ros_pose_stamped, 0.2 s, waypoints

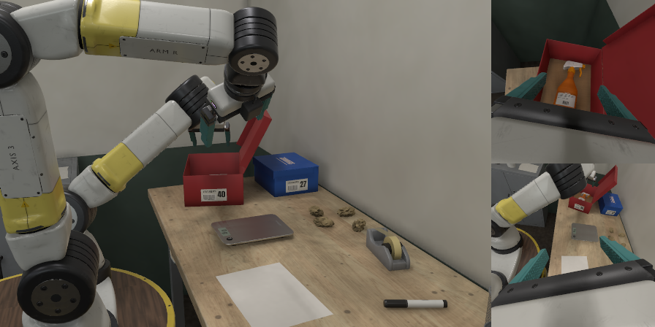R 422 -78 1316, 11 78 -62, 93 15 35, 110. L 567 672 1108, 24 64 -73, 94 -34 0, 110. Camera 159 -941 1492, 30 91 -27, 95 -32 -2
right_pose: {position: {x: 0.4221, y: -0.0777, z: 1.3157}, orientation: {x: -0.527, y: -0.730, z: -0.384, w: 0.204}}
right_gripper: {position: 0.1100}
left_pose: {position: {x: 0.5674, y: 0.6720, z: 1.1079}, orientation: {x: -0.763, y: -0.532, z: -0.301, w: 0.210}}
left_gripper: {position: 0.1100}

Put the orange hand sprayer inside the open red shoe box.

finished: true
